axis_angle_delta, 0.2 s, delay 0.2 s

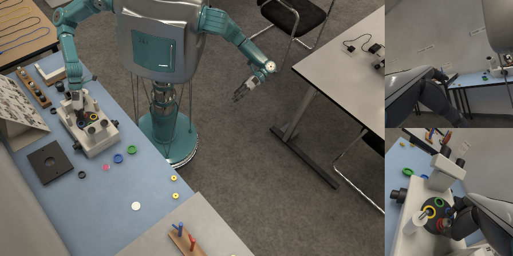R 361 -288 113, -1 1 -100, 96 28 0, 9, tips 10 29 124, 19 62 126, 7 45 69. L 45 399 150, 46 -58 -67, -83 -1 -55, 96, tips 15 12 123, 21 -106 124, 4 -106 125. Base. Camera 1150 403 1471, -54 -10 -84, -27 96 6

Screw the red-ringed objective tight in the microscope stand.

right position: 0.0 0.0 0.0; gripper: 1.3; thumb: 0.5 -0.4 0.0; index: -0.5 0.4 0.0; middle: 0.0 0.0 -0.1
left position: 0.0 0.0 0.0
base: 0.0 0.0 0.0
